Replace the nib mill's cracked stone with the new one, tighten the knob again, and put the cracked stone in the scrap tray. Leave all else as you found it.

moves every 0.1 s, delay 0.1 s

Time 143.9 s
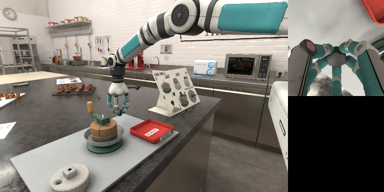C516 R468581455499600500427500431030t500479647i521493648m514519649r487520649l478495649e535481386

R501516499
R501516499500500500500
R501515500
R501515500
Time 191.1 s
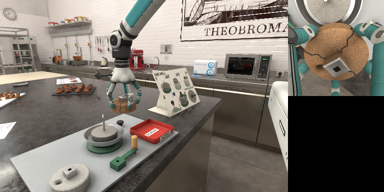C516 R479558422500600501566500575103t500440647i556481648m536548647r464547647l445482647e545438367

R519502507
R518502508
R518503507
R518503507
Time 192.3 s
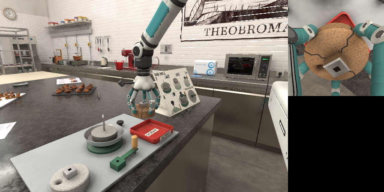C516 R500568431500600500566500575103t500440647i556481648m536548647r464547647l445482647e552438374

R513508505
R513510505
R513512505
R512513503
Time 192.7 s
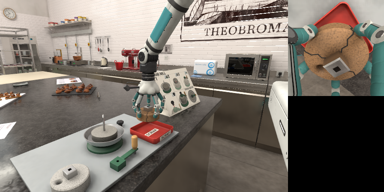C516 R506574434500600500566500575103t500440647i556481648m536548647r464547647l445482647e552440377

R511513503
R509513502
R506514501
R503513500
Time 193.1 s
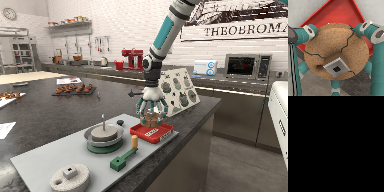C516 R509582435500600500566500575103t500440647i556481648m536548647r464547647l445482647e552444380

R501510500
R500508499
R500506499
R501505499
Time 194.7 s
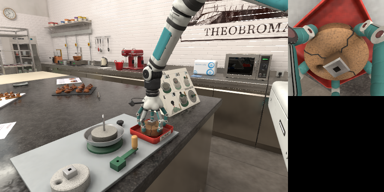C516 R509591435500600500566500576103t500440647i556481648m536548647r464547647l445482647e549450383

hold
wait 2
R501497499
hold
R501498499
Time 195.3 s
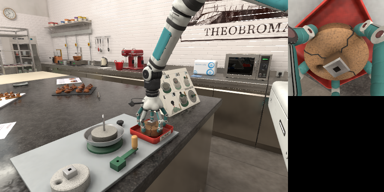C516 R509592435500600500566500576103t500440647i556481648m536548647r464547647l445482647e549450383

R501498500
hold
R501497500
R501498499
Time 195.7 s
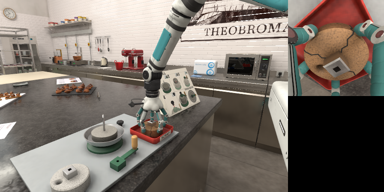C516 R509592435500600500566500576103t500440647i556481648m536548647r464547647l445482647e549451384

hold
R501497500
R502497500
R502498499
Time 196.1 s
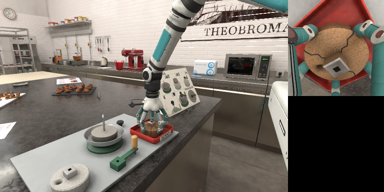C516 R509593435500600500566500576103t500440647i556481648m536548647r465547647l445482647e549451384

hold
R501499499
hold
R502500499
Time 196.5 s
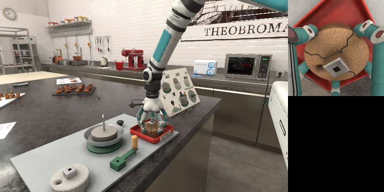C516 R509593435500600501565500576103t500440647i556481648m536548647r465547647l445482647e549451384

hold
R501496500500500500500
hold
hold
hold
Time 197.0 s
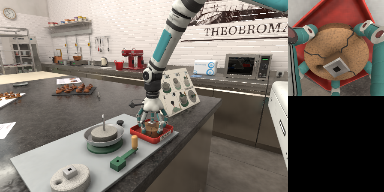C516 R509593435500600501565499576103t500440647i556481648m536548647r465547647l445482647e549451384

hold
hold
R501497499499500500500
R501498499
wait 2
R501499499
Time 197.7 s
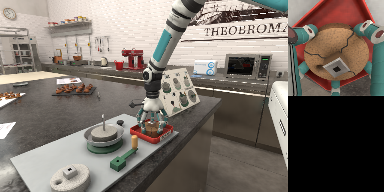C516 R509593435500600501565499576103t500440647i556481648m536548647r465547647l445482647e549451384

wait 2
Rt500489500i507498500m504506500r494509500l490497500
Rt500484499i510497500m506509500r491512499l486495499
Rt500480497i513496499m508511499r491513498l485495499
R501502500t500496499i505499499m503505499r497505499l494498499
Rt500506500i498501499m499498499r502497500l503501500
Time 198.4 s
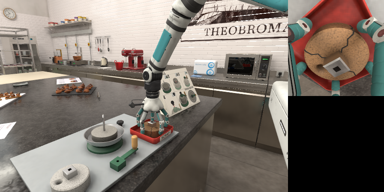C516 R510593435500600500565500576128t500427646i567478648m542557647r457558646l432477646e549451384

R501498498t500513501i495502500m496495500r504494501l508503501
R501499499t500510501r504495501l506502501
Rt500503500i498501500l503501500
Rt500498500l500501500
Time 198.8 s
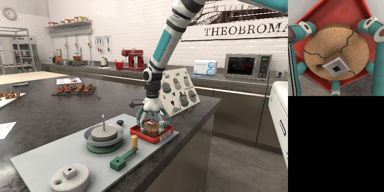C516 R510594435500600500565500576114t500438647i563479648m539553647r460554647l438479647e549452384

Rt500497500
Ri500500499l499500500
hold
R500498499
R500495499
R500490499
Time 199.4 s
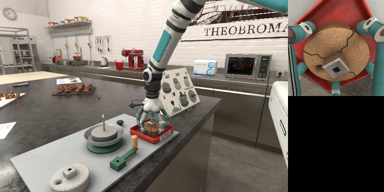C516 R509593435500600500565500576115t500435647i562480647m539552647r461553647l438480647e549451384

R500485499
R500482499
R500481498
R499480498
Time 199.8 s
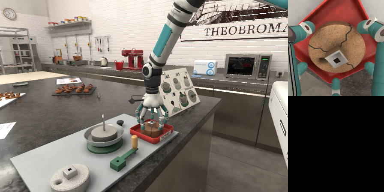C516 R509586435500600500565500576115t500435647i562480647m539552647r461553647l438480647e551446381

R498481497
R498481496
R498484496
R499488497
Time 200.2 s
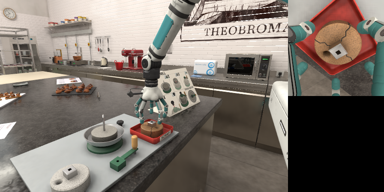C516 R508578433500600500565500576115t500435647i562480647m539552647r461553647l438480647e552442378

R500494498
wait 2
R501499500
hold
Rt500498500i501500500m500502500r500501500l498500500
Rt500492501i507498501m504506501r496506501l493498501
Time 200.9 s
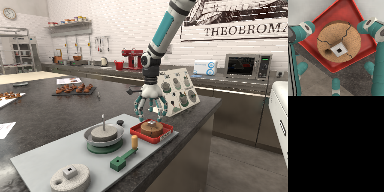C516 R508577433500600500565500576115t500434647i562480647m539553647r461553647l438480647e552441377

Rt500486501i515495501m509513501r491513501l485495501
Rt500482501i520494500m512517500r488517500l480493500
Rt500485500i517495499m510514499r490514499l484494499
Rt500491499l491497499
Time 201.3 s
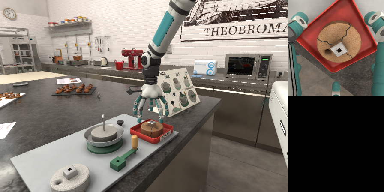C516 R508577433500600500565500576156t500415648i582473647m551570647r449570648l418473647e552441377

Rt500494498
Rt500497499
hold
R500498498t500507500i496501500m498497500r502497500l503501500
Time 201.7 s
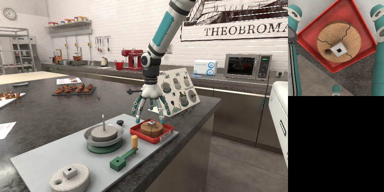C516 R508577433500600500565500576158t500409647i586472647m553573647r447573647l414472647e552441377

R499496496t500511500i493502500m496494500r504494500l507502500
R497494492t500511500i491503500m495492500r506492500l509503500
R496493488t500505500i496501500m498496500r503496500l505502500
R494491485t500504502i489503503m494491503r506492503l509503503
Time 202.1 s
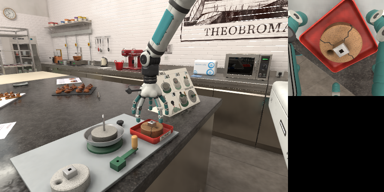C516 R506575430500600500565500576144t500421647i577475647m548565647r453565647l423475647e552439375

R493488483t500495500i499500500m500500499r499501500l499500500
R491489479t500498499i498501499m498499499r501499499l502501499
R488490476t500501499m500500498r499501498l499500498
R486491473t500504499i499500499l501500498
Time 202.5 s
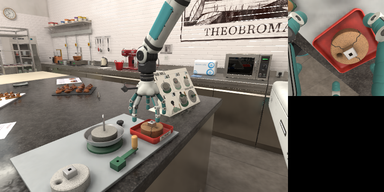C516 R501570421500600500565500576141t500420647i573476647m545562647r454563647l426476647e551435369

R483493469t500506501i493502501m495493501r504495501l507502501
R481494467t500517501i476508501m485480501r514481501l523507501
R480495466t500500499i501500500m501501500r500500499l499500500
R480496466t500495499m505507499l493498499
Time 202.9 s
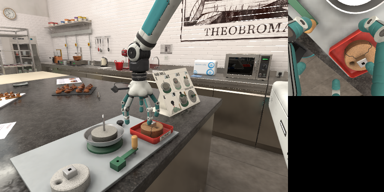C516 R493568407500600500565500576114t500432648i560481648m537551648r462553648l439480648e548432362

R480497467
R479498468r497504499
R479499468
R479500468
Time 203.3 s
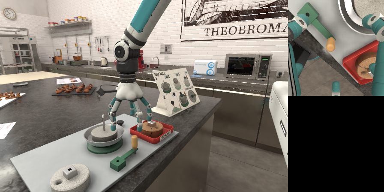C516 R483567392500600500565499576137t500423647i572477647m545561647r455562646l427476647e544432355

R478500468
R476501469499500500500
R474502471
R473503472
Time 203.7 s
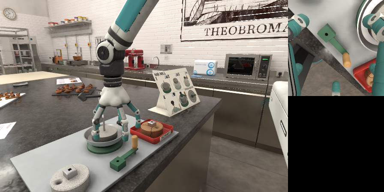C516 R471568378501600500565500576137t500423647i573476647m545562647r455562646l427476647e538434349

R473503473
R474503474
R474504475
R475506477
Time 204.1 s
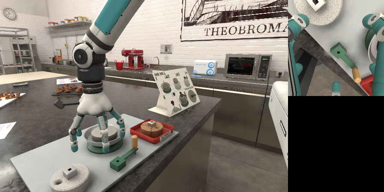C516 R459570366501600500565500576137t500423647i573476647m545562647r455562646l427476647e531439344

R477509480
R480511483
R483510486
R485509489
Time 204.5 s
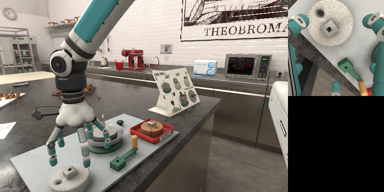C516 R449575358501600500565500576137t500423647i573476647m545562647r455562646l427476647e525446341

R488507491
R491506493
R493504495
R497502497
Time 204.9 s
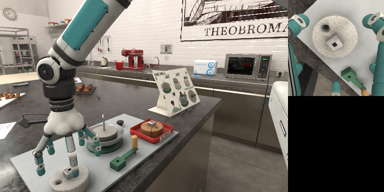C516 R444578355501600500565500576137t500423647i573476647m545562647r455562646l427476647e521451339

R500500499
R501499501
hold
hold
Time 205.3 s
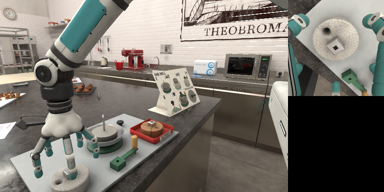C516 R443579355500600500565500576137t500423647i573476647m545562647r455562646l427476647e521451339

hold
hold
R502499501
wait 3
R501500500t500505500i498501500m498497500r502497500l503501500
R502502500t500506500i496501500m497496500r503496500l504501500
R502505500r503496500l504501500
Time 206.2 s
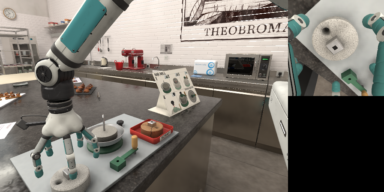C516 R444579355500600500565500576133t500426647i572477647m544560647r456561646l428477647e521451339

R502507500i496501500m498497500r502497500l504501500
R501509500t500501500i497501500l503501500
R502510500t500499500i497501500m498497500r503496500l503501500
R502511500t500510500i484505500m489485500r511485500l516505500
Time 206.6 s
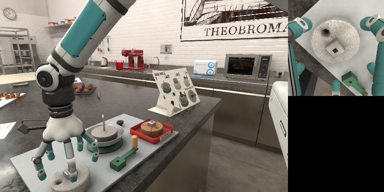C516 R444583355501600500565500576125t500429647i567478647m542557647r458557646l433478647e519454339

R502512500t500501500i499500500m499500500r500500501l501500500
R501512500m502503500r497504500l497499500
R501511500
R502511500
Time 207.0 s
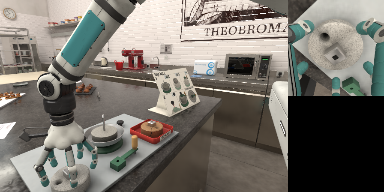C516 R444589355501600500565500576120t500431647i564479647m539554647r460555647l436479647e517458340

R501510501
R501510501501500501500
R502511500i501500500
R502510499
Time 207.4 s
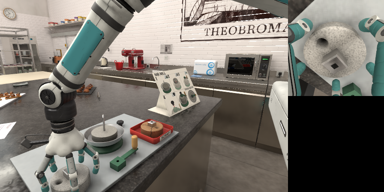C516 R444594355500600500565500576123t500430647i566478647m540556647r459557647l434478647e516461340

R501507500
R502505500
R502504501
hold
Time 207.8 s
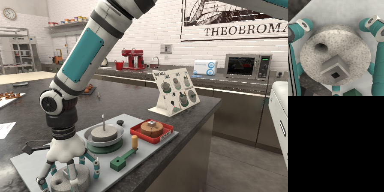C516 R444597355500600500565500576123t500430647i566478647m540556647r459557647l434478647e515463340

hold
hold
Rt500504500i498501500m498498500r502497500l502501500
Rt500505500i496501500m497496500r503496500l504501500
Rr503496500
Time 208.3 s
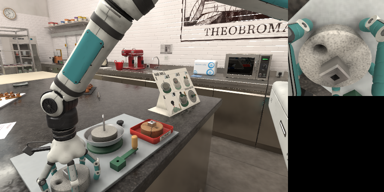C516 R444598355500600500565500576120t500432647i565479647m540555647r460555647l435479647e515463340

Ri496501500m497496500r503496500l504501500
Rt500501500i496501500m497496500r503496500l504502500
Rt500502500i496502500m497496500r503496500l504502500
Rt500503500i496502500m497496500r503496500l504502500
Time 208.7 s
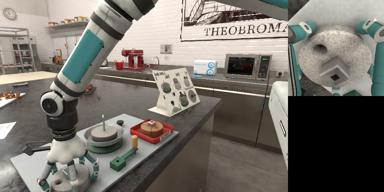C516 R444598355500600500565500576109t500435647i560480647m536550647r464550646l440481647e515463340

Rt500503500i496502500m497496500r503496500l504501500
Rt500498500i496501500m497496500r503496500l504501500
Rt500498500i495501500m501500500r500499500l500499500
Rt500511499i486504498m491488498r509488498l514505498
Rt500524497i470510493m481474493r519474493l530510493
Rt500533494i458514487m474465487r526465487l542514487
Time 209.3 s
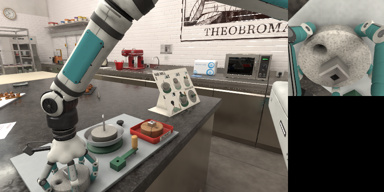C516 R444598355500600500566500576101t500438646i555482646m534546646r466546646l444482646e515463340

hold
Rm475466487
hold
Rl541512488
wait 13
R502496500
R502494500t500530494m474467487r527466487
R501490500
R500486500
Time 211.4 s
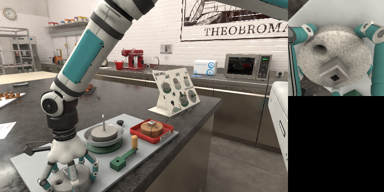C516 R444597355500600500565500576101t500438646i555482646m534546646r466546646l444482646e515462340

R500483500
R501478500
R500476500
R501476501
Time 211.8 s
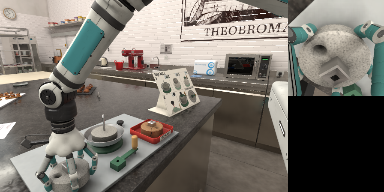C516 R444590355500600501565500576101t500438646i555482646m534546646r466546646l444482646e518457339

R502476502
R502473504
R502472506
R504472509
